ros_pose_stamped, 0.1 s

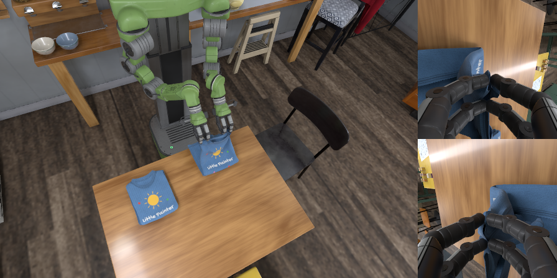R 527 -54 181, 64 0 -76, -76 -1 -64, 0, tips 19 -10 145, 18 6 143, -18 8 144, -18 -7 144. L 526 75 182, 65 0 -76, 76 1 65, 0, tips 19 10 145, 18 -5 143, -18 -6 144, -18 4 143. Base. Camera 1042 -340 1205, -43 26 -86, 43 90 6
right_pose: {position: {x: 0.5268, y: -0.0543, z: 0.1809}, orientation: {x: -0.667, y: 0.662, z: -0.242, w: 0.243}}
right_gripper: {position: 0.0000}
right_thumb: {thumb_x: 0.0188, thumb_y: -0.0097, thumb_z: 0.1450}
right_index: {index_x: 0.0184, index_y: 0.0061, index_z: 0.1429}
right_middle: {middle_x: -0.0184, middle_y: 0.0079, middle_z: 0.1440}
right_ring: {ring_x: -0.0184, ring_y: -0.0075, ring_z: 0.1443}
left_pose: {position: {x: 0.5260, y: 0.0747, z: 0.1818}, orientation: {x: 0.661, y: 0.666, z: 0.245, w: 0.243}}
left_gripper: {position: 0.0000}
left_thumb: {thumb_x: 0.0185, thumb_y: 0.0100, thumb_z: 0.1454}
left_index: {index_x: 0.0184, index_y: -0.0055, index_z: 0.1426}
left_middle: {middle_x: -0.0184, middle_y: -0.0056, middle_z: 0.1437}
left_ring: {ring_x: -0.0184, ring_y: 0.0037, ring_z: 0.1433}
base: {forward: 0.0000, left: 0.0000, turn_left: 0.000}

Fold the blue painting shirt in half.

right_pose: {position: {x: 0.5189, y: -0.0545, z: 0.1725}, orientation: {x: -0.661, y: 0.657, z: -0.255, w: 0.257}}
right_thumb: {thumb_x: 0.0187, thumb_y: 0.0126, thumb_z: 0.1324}
right_index: {index_x: 0.0184, index_y: -0.0224, index_z: 0.1250}
right_middle: {middle_x: -0.0184, middle_y: -0.0219, middle_z: 0.1249}
right_ring: {ring_x: -0.0184, ring_y: 0.0234, ring_z: 0.1242}
left_pose: {position: {x: 0.5181, y: 0.0744, z: 0.1730}, orientation: {x: 0.656, y: 0.661, z: 0.258, w: 0.256}}
left_gripper: {position: 0.0001}
left_thumb: {thumb_x: 0.0185, thumb_y: -0.0137, thumb_z: 0.1322}
left_index: {index_x: 0.0184, index_y: 0.0225, index_z: 0.1254}
left_middle: {middle_x: -0.0184, middle_y: 0.0231, middle_z: 0.1245}
left_ring: {ring_x: -0.0184, ring_y: -0.0236, ring_z: 0.1240}
base: {forward: -0.0001, left: 0.0000, turn_left: 0.000}
